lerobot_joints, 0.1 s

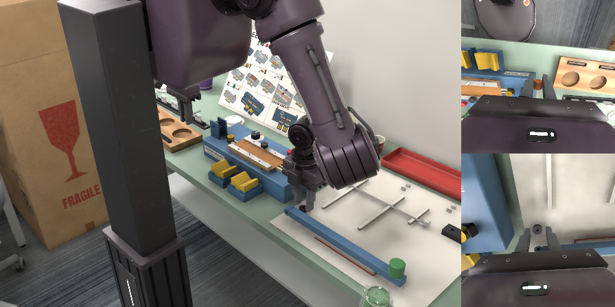R joints 1 32 -44 97 -57 -63 -74, 285 -129 29, 0 0 -100, -7 -100 0, 31. L joints 49 79 -96 125 -53 -31 123, 249 295 141, 0 0 -100, 5 100 0, 17. Torso joints 946. Base. Camera -478 -742 779, 56 65 -52, 73 -68 -6
{"right_j1.pos": 0.8, "right_j2.pos": 31.5, "right_j3.pos": -43.7, "right_j4.pos": 96.9, "right_j5.pos": -57.2, "right_j6.pos": -62.7, "right_j7.pos": -74.1, "right_grip.pos": 28, "left_j1.pos": 49.0, "left_j2.pos": 79.4, "left_j3.pos": -95.8, "left_j4.pos": 125.2, "left_j5.pos": -52.9, "left_j6.pos": -30.6, "left_j7.pos": 122.5, "left_grip.pos": 15, "t1.pos": 946.4, "forward.pos": 0.0, "left.pos": 0.0, "turn_left.pos": 0.0}

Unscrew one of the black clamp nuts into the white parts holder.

{"right_j1.pos": -2.1, "right_j2.pos": 29.0, "right_j3.pos": -37.3, "right_j4.pos": 100.2, "right_j5.pos": -65.5, "right_j6.pos": -66.7, "right_j7.pos": -65.0, "right_grip.pos": 28, "left_j1.pos": 49.0, "left_j2.pos": 79.4, "left_j3.pos": -95.8, "left_j4.pos": 125.1, "left_j5.pos": -53.0, "left_j6.pos": -30.6, "left_j7.pos": 122.5, "left_grip.pos": 0, "t1.pos": 946.5, "forward.pos": 0.0, "left.pos": 0.0, "turn_left.pos": 0.0}
